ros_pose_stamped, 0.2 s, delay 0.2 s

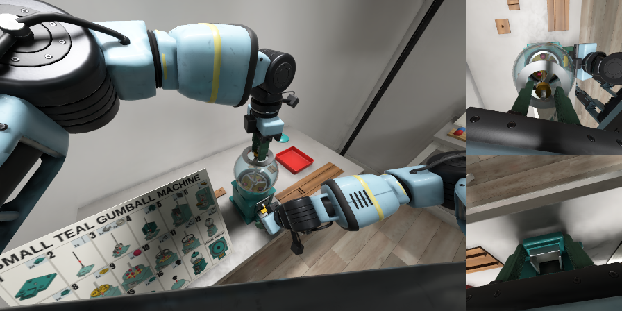R 370 -148 20, 37 20 -91, -46 89 0, 64. L 449 -106 283, 0 0 -100, -98 -18 0, 36. Base. Camera 117 -6 574, 74 -6 -67, -8 -100 0
right_pose: {position: {x: 0.3703, y: -0.1477, z: 0.0197}, orientation: {x: -0.233, y: 0.948, z: 0.053, w: 0.210}}
right_gripper: {position: 0.0639}
left_pose: {position: {x: 0.4494, y: -0.1063, z: 0.2834}, orientation: {x: -0.767, y: 0.641, z: 0.001, w: 0.002}}
left_gripper: {position: 0.0364}
base: {forward: 0.0000, left: 0.0000, turn_left: 0.000}

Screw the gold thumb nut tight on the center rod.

right_pose: {position: {x: 0.3709, y: -0.1490, z: 0.0193}, orientation: {x: -0.233, y: 0.948, z: 0.052, w: 0.210}}
right_gripper: {position: 0.0523}
left_pose: {position: {x: 0.4494, y: -0.1062, z: 0.2834}, orientation: {x: -0.767, y: 0.642, z: 0.001, w: 0.002}}
left_gripper: {position: 0.0154}
